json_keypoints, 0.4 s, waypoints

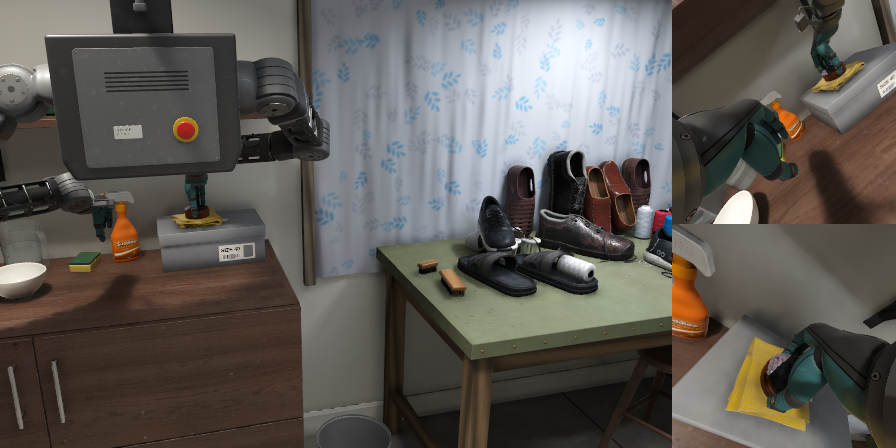R 571 -75 224, 0 -1 -100, 100 0 0, 66, tips 15 7 124, 21 87 125, 4 90 125, -12 85 122. L 358 164 246, 33 -5 -94, -93 15 -34, 42, tips 15 -18 125, 21 -75 125, 4 -75 126, -12 -76 122. Base. Camera -1291 -50 749, 92 -24 -30, -25 -97 -1
{"right": {"points": [571.0, -73.4, 343.6, 527.6, -74.5, 223.7, 613.9, -74.8, 223.5], "thumb": [15.1, 7.0, 124.4], "index": [20.8, 86.7, 125.3], "middle": [3.8, 89.8, 125.4], "ring": [-12.3, 85.0, 121.7]}, "left": {"points": [318.0, 170.4, 358.9, 329.3, 168.7, 235.6, 386.7, 159.5, 256.4], "thumb": [15.0, -18.4, 124.6], "index": [21.3, -75.3, 125.0], "middle": [4.2, -75.1, 125.6], "ring": [-12.4, -76.0, 121.6]}, "base": [0.0, 0.0, 0.000]}

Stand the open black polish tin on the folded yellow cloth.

{"right": {"points": [570.7, -73.8, 342.3, 523.5, -74.8, 222.5, 617.0, -75.1, 222.2], "thumb": [15.2, 2.6, 124.4], "index": [21.2, 91.2, 125.1], "middle": [3.7, 94.2, 125.2], "ring": [-12.4, 89.1, 121.7]}, "left": {"points": [317.9, 170.4, 359.0, 329.2, 168.7, 235.6, 386.9, 159.5, 256.6], "thumb": [14.8, -18.4, 124.6], "ring": [-12.4, -76.1, 121.6]}, "base": [0.0, -0.2, 0.000]}
